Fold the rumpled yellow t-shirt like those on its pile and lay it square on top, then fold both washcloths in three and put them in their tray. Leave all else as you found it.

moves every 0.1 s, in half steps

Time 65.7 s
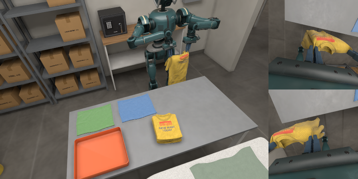C543 R566687552516599496406514469004e484647557 L605685564489599488404486474006e672644611

R500556500e500550500 L502554500e500550502
R500554500e500548500 L500552502e500548500
R500548500e500546500 L500548502e500546500
R500542500e502544500 L500544500e500544498
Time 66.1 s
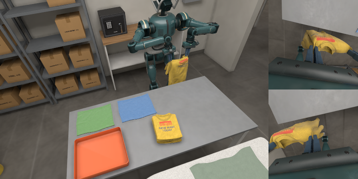C543 R566697552516599496406514469004e483658557 L605695564489599488404486474006e673654612

R500544500e502544500 L500544500e500544498
R500544500e502544500 L500542500e500544498
R500544500e502544500 L500544500e500544498
R500542500e502542500 L500544500e500544498
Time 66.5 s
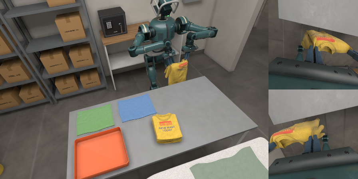C543 R566708552516599496406514469004e483668557 L605706564489599488404486474006e673664612

R500542500e502542500 L500542500e500544498
R500544500e502544500 L500542500e500544498
R498544500e502544500 L500544500e500544498
R500544500e502544500 L500544500e500544498
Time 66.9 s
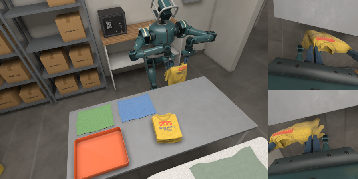C543 R566718552516599496406514469004e483678557 L605716564489599488404486474006e673674612

R500538500e502542500 L500540500e500542498
R500530500e504538499 L500530500e498536499
R500518500e502524500 L500518500e500522498
Le500508500
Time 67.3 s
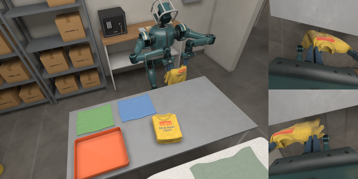C543 R566724552516599496406514469004e484686557 L605722564489599488404486474006e672682612

hold
R500502500
hold
L500502500
